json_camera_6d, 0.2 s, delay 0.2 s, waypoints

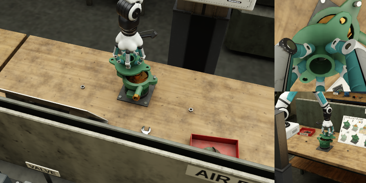R -32 -128 1311, -1 64 77, -66 57 -49, 41, tips 0 -29 146, 28 -9 146, 17 23 146, -16 23 146, -27 -9 146. Base. Camera 1090, 1 -65 -76
{"arm": {"position": [-0.032, -0.128, 1.311], "rotation": [0.747, 0.514, -0.422, -0.665, 0.567, -0.487], "gripper": 0.041, "thumb": [0.000, -0.029, 0.146], "index": [0.028, -0.009, 0.146], "middle": [0.017, 0.023, 0.146], "ring": [-0.016, 0.023, 0.146], "little": [-0.027, -0.009, 0.146]}, "base": [0.000, 0.000, 0.000]}

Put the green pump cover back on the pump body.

{"arm": {"position": [-0.002, -0.106, 1.301], "rotation": [0.740, 0.518, -0.430, -0.673, 0.558, -0.485], "gripper": 0.026, "thumb": [0.000, -0.003, 0.132], "index": [-0.007, 0.003, 0.123], "middle": [-0.003, -0.006, 0.124], "ring": [0.006, -0.005, 0.123], "little": [0.006, 0.001, 0.125]}, "base": [0.000, 0.000, 0.000]}
